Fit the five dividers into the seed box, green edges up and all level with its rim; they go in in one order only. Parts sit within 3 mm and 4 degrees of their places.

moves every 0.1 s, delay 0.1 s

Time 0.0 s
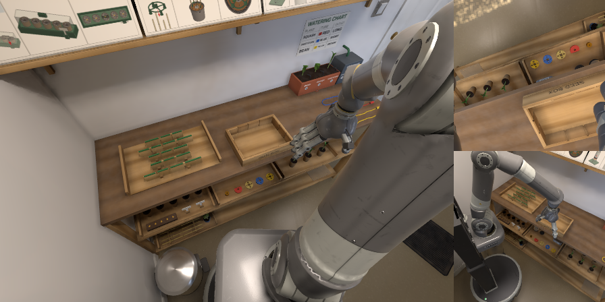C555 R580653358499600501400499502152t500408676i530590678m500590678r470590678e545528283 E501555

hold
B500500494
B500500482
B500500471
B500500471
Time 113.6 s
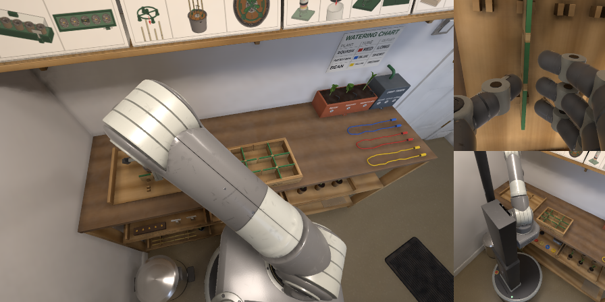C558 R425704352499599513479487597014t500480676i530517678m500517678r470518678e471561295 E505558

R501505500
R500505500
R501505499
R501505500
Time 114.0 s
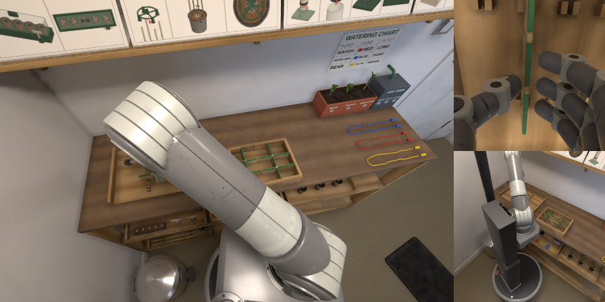C558 R426707352499599513479487597014t500480676i530517678m500517678r470518678e470563296 E505558

R500505500
R500506500
R500506500
R500505501
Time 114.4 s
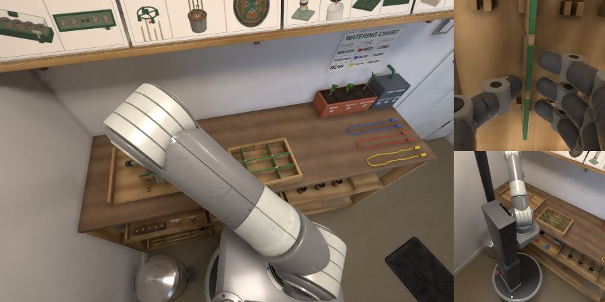C558 R426709351499599512479488597014t500480676i530517678m500517678r470518678e469564297 E505558

R501505501
R501504500
hold
hold
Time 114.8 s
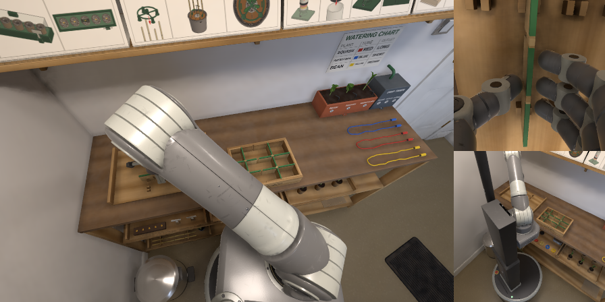C558 R426711352498599513479487597014t500480676i530517678m500517678r470518678e469565297 E505558

hold
R500500499
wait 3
Rt500506500i500494500m500495500r500494500
hold
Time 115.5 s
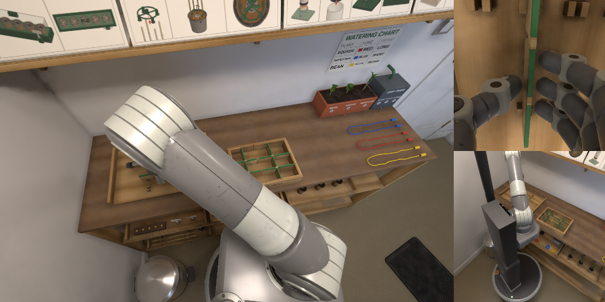C558 R426711351498599513479487597012t500481676i530516678m500516678r470517679e469565297 E505558

Rt500506500i500494500m500495500r500494500
Rt500506500i500494500m500495500r500494500
Rt500501500i500494500m500495500r500494500
Rt500502499i500498499m500498500r500498499
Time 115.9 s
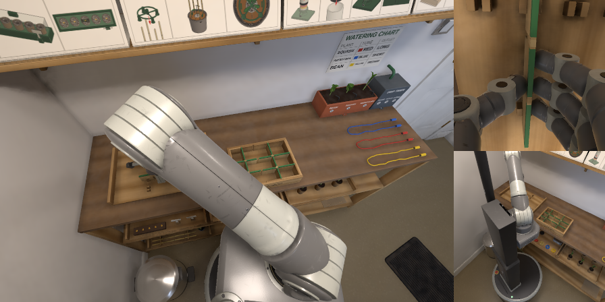C558 R426711351498599513479487597002t500486677i530510679m500511679r470511679e469565297 E505558

Rt500510495i500495497m500497498r500495497
Rt500518492i500492496m500494497r500493496
Rt500523488i500489495m500490495r500489495
Rt500522489
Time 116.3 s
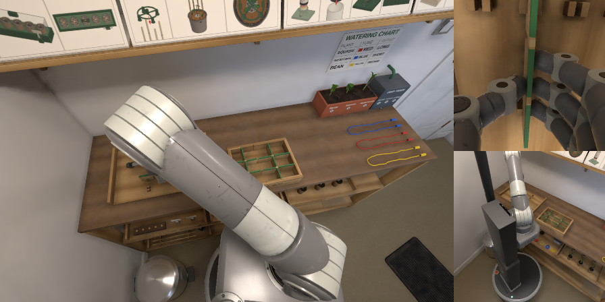C558 R426711351498599512479487597000t500487676i530510678m500510678r470510678e469565297 E505558

hold
Ri500489495
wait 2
R500497500
R501494500
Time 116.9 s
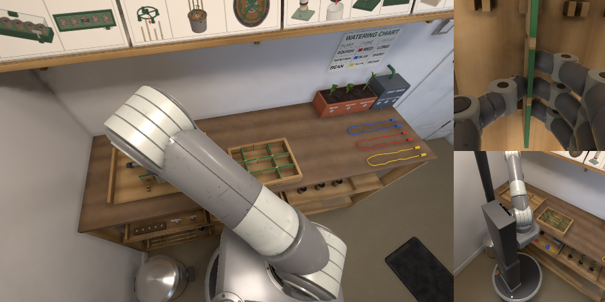C558 R426711351498599513479487597000t500487676i530510678m500510678r470510678e469565297 E505558

R501491500
R500489499
R499489500
R500491501
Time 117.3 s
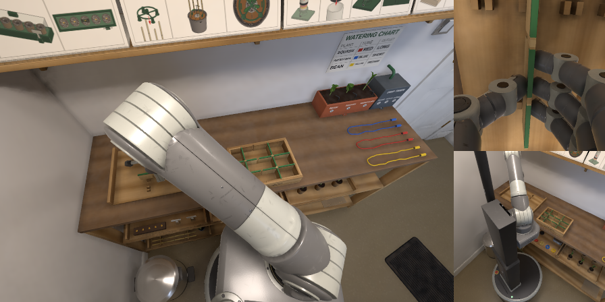C558 R426707351498599513479487597000t500487676i530510678m500510678r470510678e470562296 E505558

R500495501
hold
hold
R500496500
R500492499
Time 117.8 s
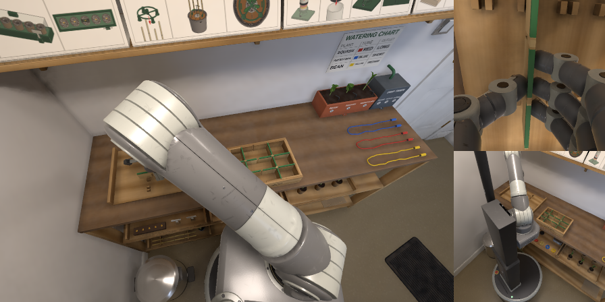C558 R426705351499599512479487597000t500487676i530510678m500510678r470510678e471561295 E505558

R501488499
R501485499
R502481500
R506479501499499500500
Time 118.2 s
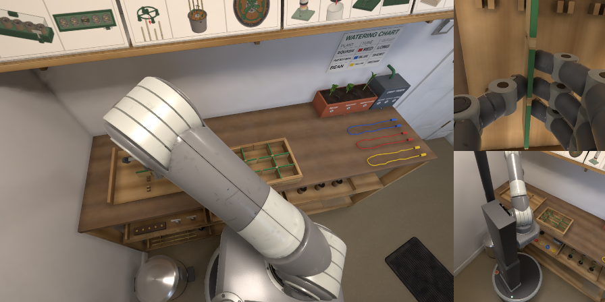C558 R426699351498599513479487597000t500487676i530510678m500510678r470510678e474557293 E505558

R517482503499496500500
R529488504500492500500
R534492504500489500500
R535494503500488500500
